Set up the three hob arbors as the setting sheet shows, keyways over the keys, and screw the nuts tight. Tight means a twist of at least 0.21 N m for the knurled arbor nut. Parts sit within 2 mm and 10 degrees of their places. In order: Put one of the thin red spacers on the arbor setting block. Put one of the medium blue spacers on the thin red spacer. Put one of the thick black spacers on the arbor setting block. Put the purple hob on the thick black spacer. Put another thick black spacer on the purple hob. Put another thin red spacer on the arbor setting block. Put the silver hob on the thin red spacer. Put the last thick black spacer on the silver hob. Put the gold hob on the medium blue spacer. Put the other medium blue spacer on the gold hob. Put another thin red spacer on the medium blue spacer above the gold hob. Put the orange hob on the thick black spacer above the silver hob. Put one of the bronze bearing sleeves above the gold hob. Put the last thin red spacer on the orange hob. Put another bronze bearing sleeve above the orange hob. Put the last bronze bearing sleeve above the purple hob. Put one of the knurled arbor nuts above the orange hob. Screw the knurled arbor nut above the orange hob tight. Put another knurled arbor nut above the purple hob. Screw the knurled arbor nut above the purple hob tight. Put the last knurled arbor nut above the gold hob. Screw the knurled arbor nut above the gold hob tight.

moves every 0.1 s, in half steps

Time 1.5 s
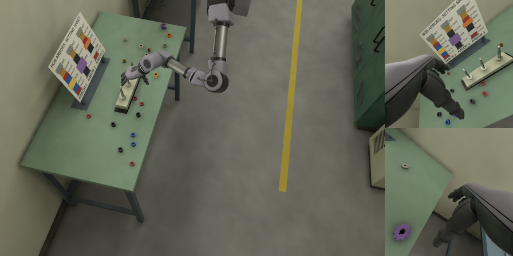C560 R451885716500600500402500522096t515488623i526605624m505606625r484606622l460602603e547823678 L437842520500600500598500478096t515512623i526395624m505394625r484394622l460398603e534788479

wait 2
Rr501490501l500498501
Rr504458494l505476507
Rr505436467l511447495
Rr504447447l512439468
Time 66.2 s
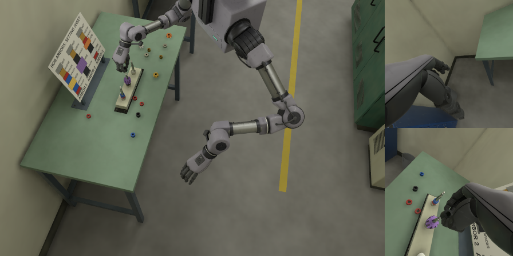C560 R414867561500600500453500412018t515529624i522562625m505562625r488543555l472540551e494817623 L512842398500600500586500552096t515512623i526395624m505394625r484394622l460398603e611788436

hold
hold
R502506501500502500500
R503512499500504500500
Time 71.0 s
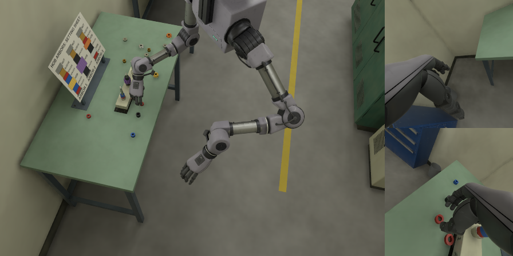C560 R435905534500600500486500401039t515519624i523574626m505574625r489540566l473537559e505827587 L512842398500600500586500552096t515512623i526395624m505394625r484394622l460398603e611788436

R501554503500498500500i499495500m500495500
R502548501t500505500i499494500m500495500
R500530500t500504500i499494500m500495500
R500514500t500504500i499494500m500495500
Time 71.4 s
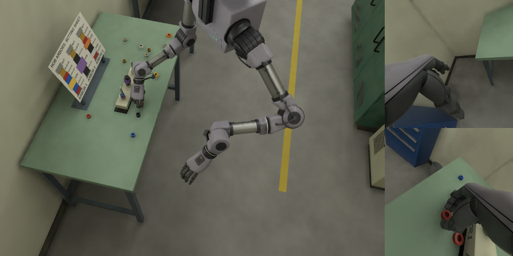C560 R436914534501600500487500401027t515525624i522567626m505568625r489540566l473537559e501827585 L512842398500600500586500552096t515512623i526395624m505394625r484394622l460398603e611788436

R500508500t500504500i499494500m500495500
Rt500504500i499494500m500495500
Rt499505500i499494500m500495500
Rt500501500i500497500m500494500
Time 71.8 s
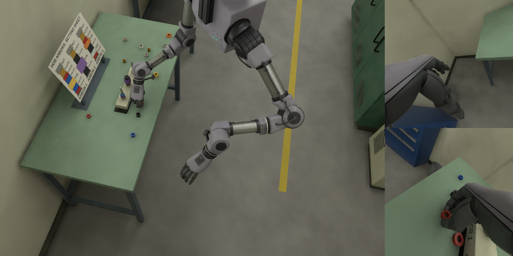C560 R435914534500600499487499401020t515526625i522562626m505561626r489540566l473537559e500826585 L512842397500600500586500552096t515512623i526395624m505394625r484394622l460398603e611788436

Rt500502499i500497499m500499499
R503508505t500509498i500494498m500497498l500500499
R503508505502502501500t501516496i499491497m500495497r500500497l500500497
Rt501521494i499489496m500492496
Rm500492497r500500497
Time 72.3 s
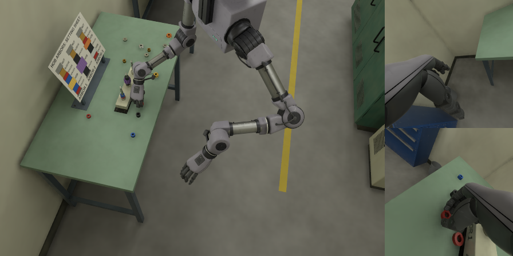C560 R435914534500600500486500401018t515528624i522561626m505561625r489540563l473538557e501827584 L512842398500600500586500552096t515512623i526395624m505394625r484394622l460398603e611788436

R503506503t502518495r500500497l500500498
R503496503l500500498
R503482505
R498446512500496500500r500501497l500500498
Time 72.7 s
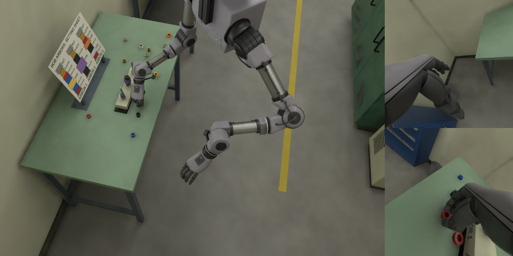C560 R436913534500600500486500401018t515528624i522561625m505560625r489540561l473537555e502827585 L512842398500600500586500552096t515512623i526395624m505394625r484394622l460398603e611788436

R491414522500494500500
R482396555500486500500r500501497l500501498
R474390586500478500500
R466386611500470500500
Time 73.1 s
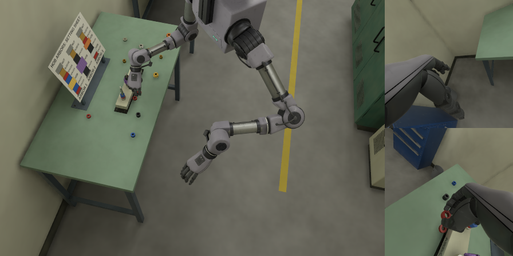C560 R432893545499600500495500400018t515528624i522561625m505560625r488541557l473538553e503825599 L512841397500600500586500552096t515512623i526395624m505394625r484394622l460398603e611788435

R463388616501468498500r500501499l500501498
R465398617499468497500
R465412617499470497500
R465442615501470498500
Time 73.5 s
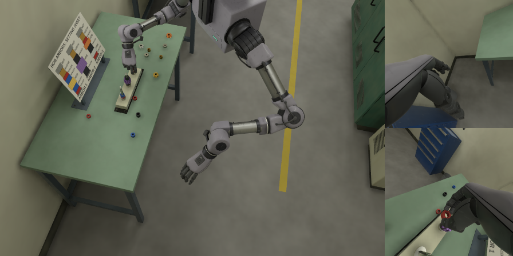C560 R425872569499600500518500402018t515528624i522561625m505560625r488542557l472539551e487811632 L512842398500600500586500552096t515512623i526395624m505394625r484394622l460398603e611788435

R466470605501472498500
R477490572499480497500
R487496542499488497500
R494500517
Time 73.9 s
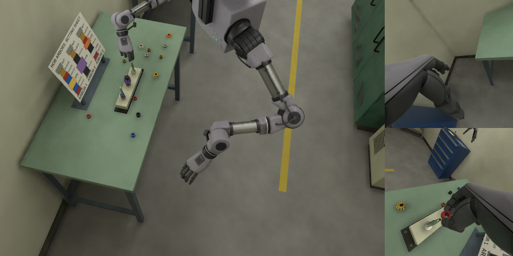C560 R420868585500600500532500405018t515528624i522561625m505560625r488542557l472539551e478798643 L512842398500600500586500552096t515512623i526395624m505394625r484394622l460398603e611788436

hold
hold
hold
hold
R502506501
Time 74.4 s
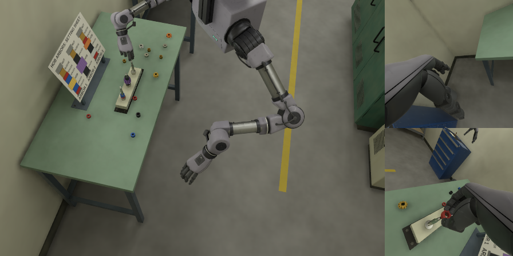C560 R420868585500600500533500406018t515528624i522561625m505560625r488542557l472539551e477798643 L512842398500600500586500552096t515512623i526395624m505394625r484394622l460398603e611788436

R502512501500498500500
R502516501
R502516501500498500500t503518495r500501499l500501500
R502518501502498501500
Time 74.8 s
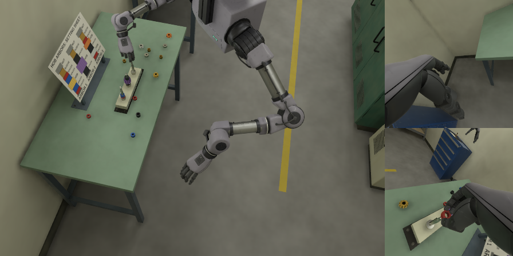C560 R420871586501600500534499406018t515528624i522561625m505560625r488543556l472540551e478800641 L512842398500600500586500552096t515512623i526395624m505394625r484394622l460398603e611788436

R500520500
R501520498
R500522500
R500526500
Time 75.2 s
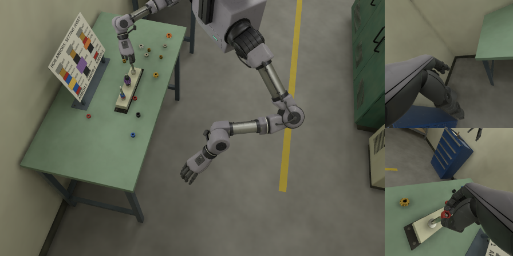C560 R420876585500600500535500406017t516528624i522561625m505560625r488543556l472540551e479803638 L512842398500600500586500552096t515512623i526395624m505394625r484394622l460398603e611788436

R500530500
R500534500
R500534500
R500532500
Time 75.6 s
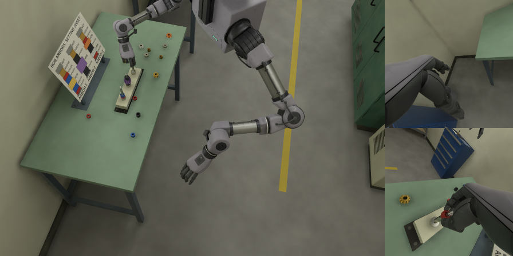C560 R420883585500600500535500406017t516528624i522561625m505560625r488543556l472540551e480807633 L512842398500600500586500552096t515512623i526395624m505394625r484394622l460398603e611788436

R500532500
R502534501
R501534503
R501544503
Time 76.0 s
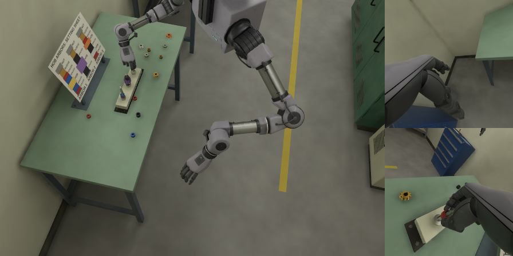C560 R420890585500600500535500406017t516528624i522561625m505560625r488543556l472540551e480811628 L512842397500600500586500552096t515512623i526395624m505394625r484394622l460398603e611788436

R501548503
R502538501
R502524501
R502514501
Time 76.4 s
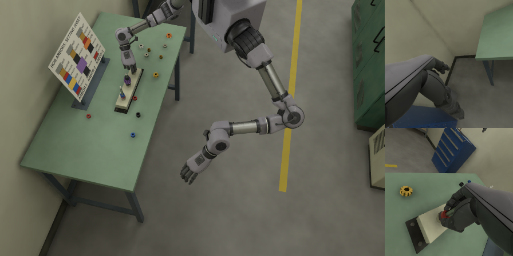C560 R420897585500600500535500406017t515528624i522561625m505560625r488543556l472540551e479814623 L511842398500600500586500552096t515512623i526395624m505394625r484394622l460398603e611788436

R502510501
hold
hold
hold
Rt501509498i500495499m500496498
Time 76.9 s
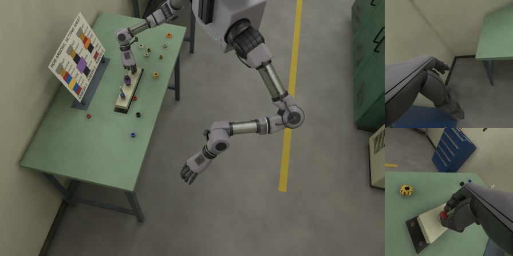C560 R420898585500600500535500406017t515528624i522561625m505560625r488543556l472540551e479814622 L511842398500600500586500552096t515512623i526395624m505394625r484394622l460398603e611788436

Rt500499500i500499500m500499500
Ri500501500m500501500
R499498502
R499488502t501500500i500501500m500501500
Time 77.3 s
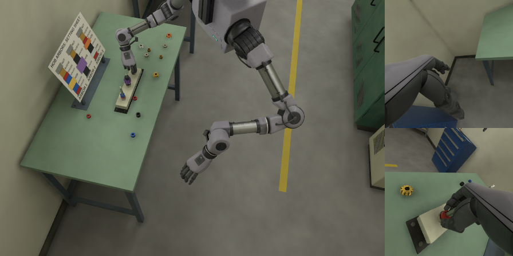C560 R420898585500600500534500406021t515526625i522562626m505562626r488543556l472540551e479814622 L512842398500600500586500552096t515512623i526395624m505394625r484394622l460398603e611788436

R499474502t500499500i500501500m500501500
R499444502500502500500t500496500i501505500m500505500
R499414502500506500500t500493500i501510500m500510500r500498505l500499504
R499396502500524500500t500493500i501511500m500511500r500499505
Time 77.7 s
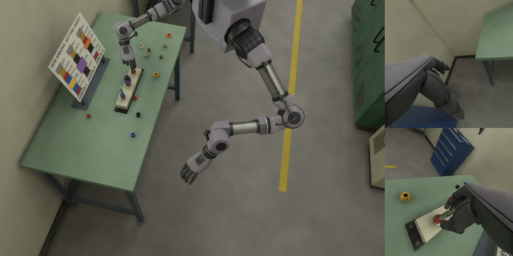C560 R420884586500600501531501405032t515521625i522569626m505569626r488542558l472539553e481810630 L512842397500600500586500552096t515512623i526395624m505394625r484394622l460398603e611788436

R499392502498548499500t500502500i500501500m500501500r500499505l500499504
R499410502498572499500t500501500i500500499m500501500r500499505l500499504
R495432503498588499500t500498500i500502500m500503500r500499505l500499504
R486460506497596501500t500494500i501507500m500507500r500499504l500499504
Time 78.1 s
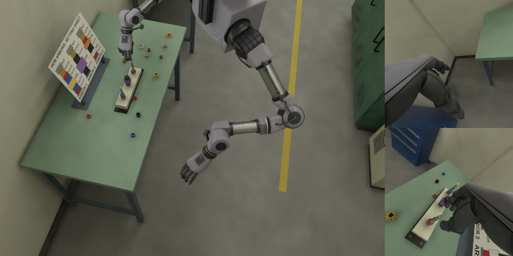C560 R419867587501600502478502402037t515520625i523572625m505573626r489541564l473538558e483790652 L512842398500600500586500552096t515512623i526395624m505394625r484394622l460398603e611788436

R474484515496596501500t500496500
R466498529497598503500i500503500
R461500544499598504500
R463502557499596502500r500500501
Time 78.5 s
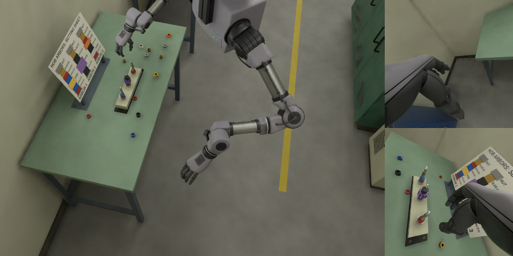C560 R412866594501600500421501439044t515517625i523577626m505577626r489540565l473538560e492790655 L512842398500600500586500552096t515512623i526395624m505394625r484394622l460398603e611788436

R464502566499598502500
R469502576501598503500
R475502584501600503500
R485502592501598503500
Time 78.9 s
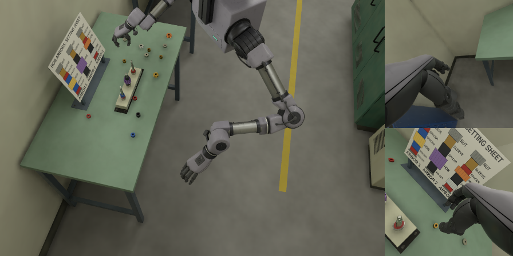C560 R407866609501600499400501504044t515517625i523577626m505577626r489540566l473538560e496793653 L512842398500600500586500552096t515512623i526395624m505394625r484394622l460398603e611788436

R495502595502598501500
R506508599504598501500
R514516595504598501500
R526548595502598501500
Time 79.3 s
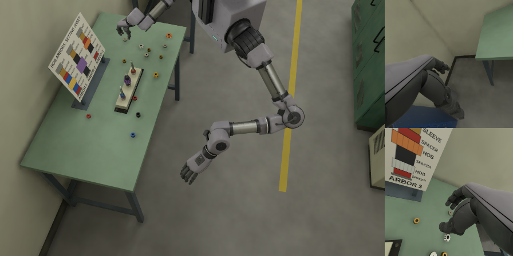C560 R409868629500600499426501568044t515517625i523577626m505577626r489540566l473538560e496794652 L512842398500600500586500552096t515512623i526395624m505394625r484394622l460398603e611788436

R534578589502596501500
R546602580503596499500
R554612574503598499500
R556612562503594499500
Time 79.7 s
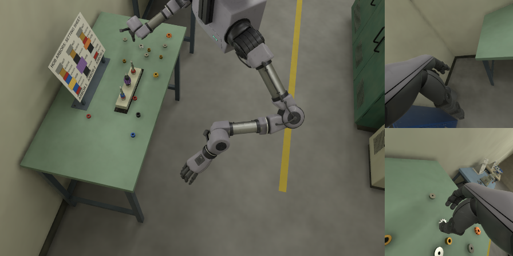C560 R418889646500600499486501599044t515517625i523577626m505577626r489540566l473538560e497807640 L512842398500600500586500552096t515512623i526395624m505394625r484394622l460398603e611788436

R556604549503588499500
R541574528501562498500
R526544517501536498500
R512518508503516499500
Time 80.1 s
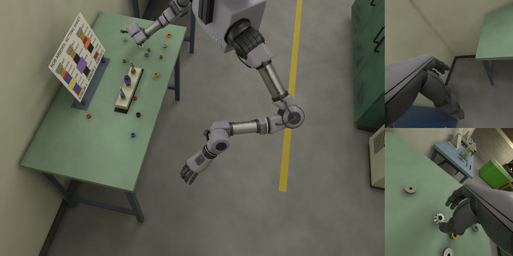C560 R425902651500600499524501597044t515517625i523577626m505577626r489540566l473538560e491814629 L512842398500600500586500552096t515512623i526395624m505394625r484394622l460398603e611788436

hold
hold
hold
hold
R500510500
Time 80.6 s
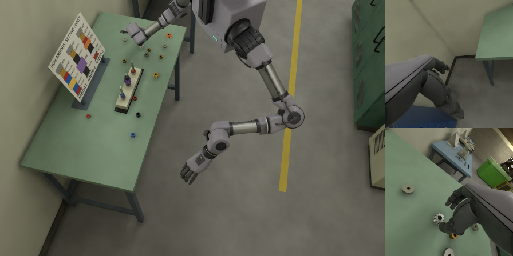C560 R426903651500600500526500597044t515517625i523577626m505577626r489540566l473538560e491814628 L512842398500600500586500552096t515512623i526395624m505394625r484394622l460398603e611788436

R500520500500502500500t500502500i500497500m500497500
R500540500500504500500t500505500i499494500m500494500
R499552502500506500500t500505500
R500548500t500505500i499494500m500494500
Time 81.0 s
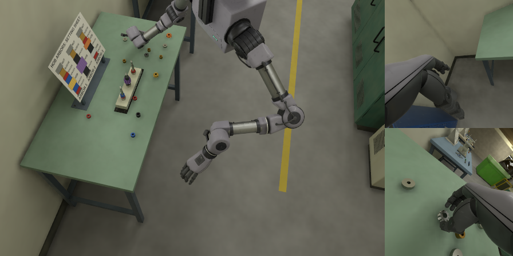C560 R426912651501600500529500596035t515521625i523571626m505572626r489540566l473538560e487817621 L512842398500600500586500552096t515512623i526395624m505394625r484394622l460398603e611788436

R500530500t500505500i499494500m500494500
R502514501499502502500t500505500i499494500m500494500
Rt500505500i499494500m500494500
R500502500t500502500i499493500m500494500
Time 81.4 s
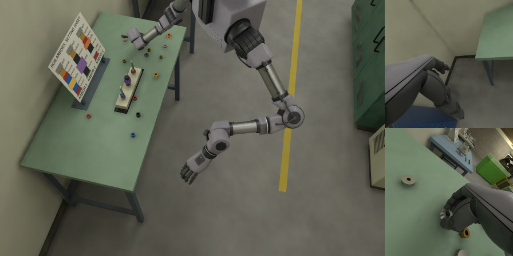C560 R426914652500600500530500596026t515525625i522566626m505566626r489540566l473538560e484818617 L512842398500600500586500552096t515512623i526395624m505394625r484394622l460398603e611788436

Rt500505499i500497499m500498499
R499502497500500500500t501512497i500495498m500496498r500500498l500500498
Rt501519494i499493497m500494496r500500497
Rt502519494i499491497m500492496l500500497
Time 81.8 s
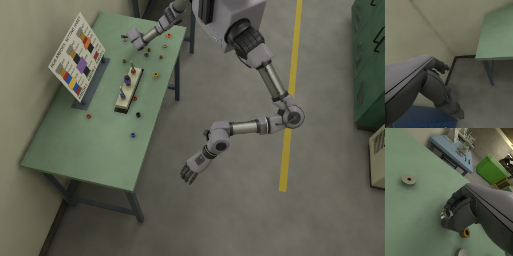C560 R425914652500600500530500595024t515527624i522565626m505565625r489541564l473538558e484818617 L512842398500600500586500552096t515512623i526395624m505394625r484394622l460398603e611788436

Rt502519495i499490497m500491496r500500497
Rt502518495r500500497l500500498
R500492500m500491497l500500498
R501478498r500500497l500500498
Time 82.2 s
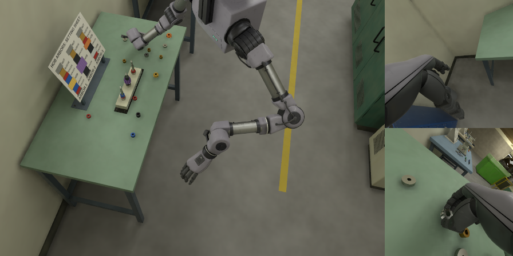C560 R426913651500600500530500595023t515527624i522565625m505565625r489541561l473538555e484818618 L512842397500600500586500552096t515512623i526395624m505394625r484394622l460398603e611788436

R500446494500494500500
R497418482500484500500r500501497l500501498
R494400454500460500500
R491394424501436498500
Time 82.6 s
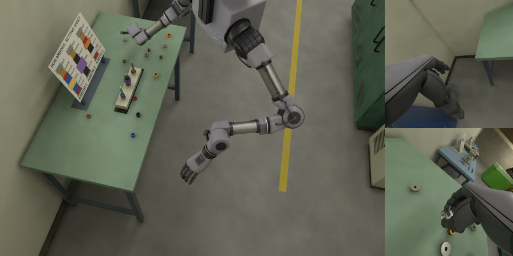C560 R425896645499600500510500599023t515527624i522565625m505565625r488541558l473539553e494814629 L511842398500600500586500552096t515512623i526395624m505394625r484394622l460398603e611788436

R492390401501418498500r500501498l500501498
R490390394498410499500
R489398396498406499500
R490410402498406499500
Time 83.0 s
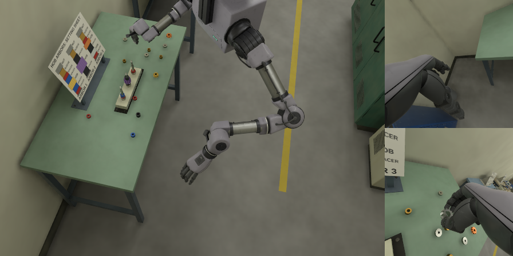C560 R423874624500600500449500586023t515527624i522565625m505565625r488542556l472539551e506809638 L512842398500600500586500552096t515512623i526395624m505394625r484394622l460398603e611788436

R490440406498406499500
R489466410498404499500
R493488418499406502500
R493496424499406502500
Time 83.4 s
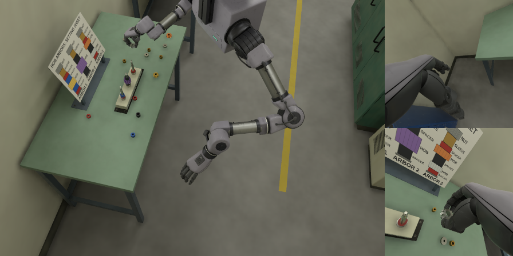C560 R421868606500600501407500536023t515527624i522565625m505565625r488542556l472540551e512806641 L512842398500600500586500552096t515512623i526395624m505394625r484394622l460398603e611788436

R494500433498406499500
R494500441498406499500
R495498450497406501500
R498498455497406501500
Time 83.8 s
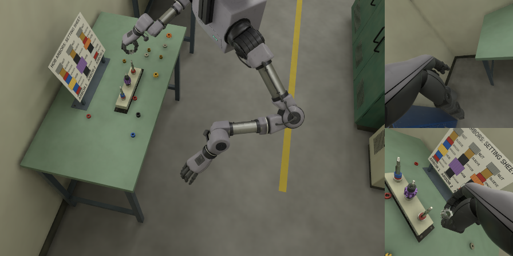C560 R420868594500600501405500470023t515527624i522565625m505565625r488542556l472540551e509801647 L512842398500600500586500552096t515512623i526395624m505394625r484394622l460398603e611788436

R497498463498406499500t503518495r500501500l500501499
R497500470498406499500
R498498474498404499500
R499498479498406499500
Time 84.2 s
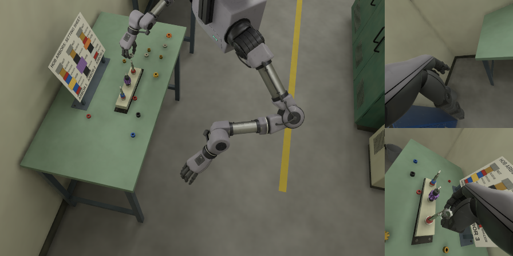C560 R420868588500600501444501417023t515526624i522565625m505565625r488543556l472540551e495792654 L512842398500600500586500552096t515512623i526395624m505394625r484394622l460398603e611788436

R499498483498412499500
R498498487498422499500
R499498489498442499500
R498496493498464499500
